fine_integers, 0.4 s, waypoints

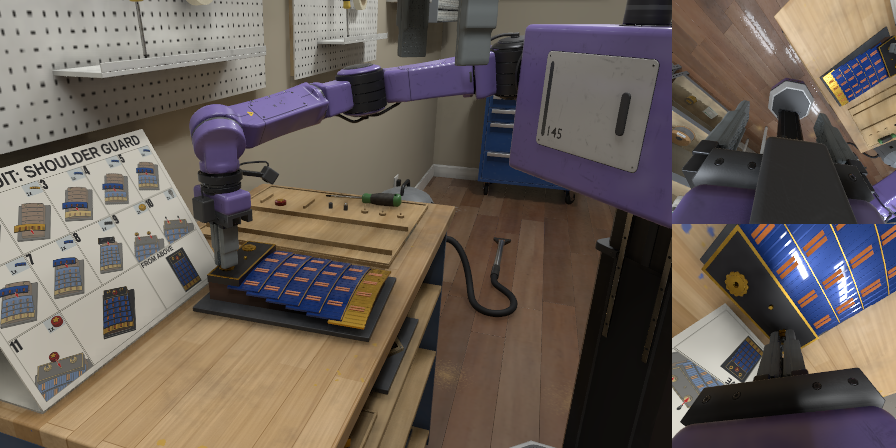R 634 -229 78, 0 0 -100, -42 91 0, 8. L 484 157 434, 0 0 -100, 0 -100 0, 94. Base. Camera 762 610 462, -34 -87 -36, -93 36 1
63360,-22919,7831,-6705,30649,1,797,48447,15730,43430,31415,6,4,9400,0,0,0

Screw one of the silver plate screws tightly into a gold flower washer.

63368,-22918,7817,-7185,30549,3,2297,48452,15707,43432,31415,6,5,9400,3,-1,5
